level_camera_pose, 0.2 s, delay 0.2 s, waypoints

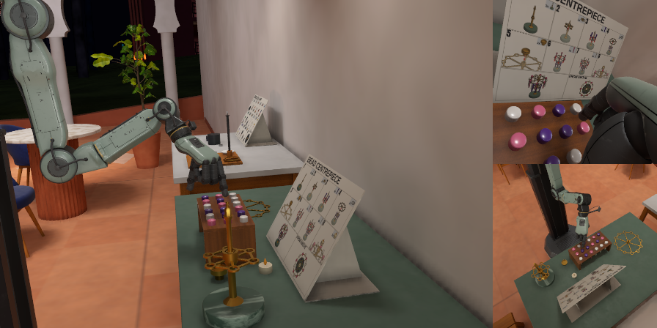R -136 398 1358, 0 100 0, 82 0 -58, 81, tips 19 -12 148, 19 124 149, 8 52 90, -13 48 80. Camera 594, -1 23 97, 100 5 0
R466600589500600500582500442081t500500500i500500500m500500500r500500500

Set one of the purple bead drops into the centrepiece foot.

R466600589500600500582500442077t500504501i500496501m500500499
